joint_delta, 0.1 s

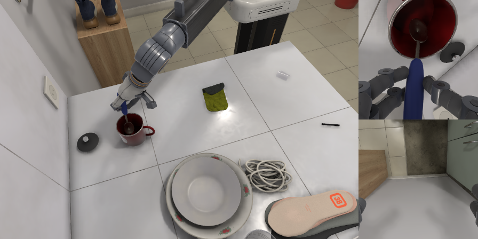R joints -20 106 261 0 -106 -70, 668 46 257, 0 0 -100, 0 100 0, 126, tips 0 -75 146, 12 74 147, -12 74 147. L joints 43 91 266 31 -79 166, 675 572 125, 49 -23 -84, 77 56 30, 10, tips 0 13 145, 12 -19 147, -12 -8 145. Torso joints 607. Camera 599 1068 696, -12 -56 -82, -96 29 -6

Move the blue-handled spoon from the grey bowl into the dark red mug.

L502488501500511491490t500490496i500517493m500501499
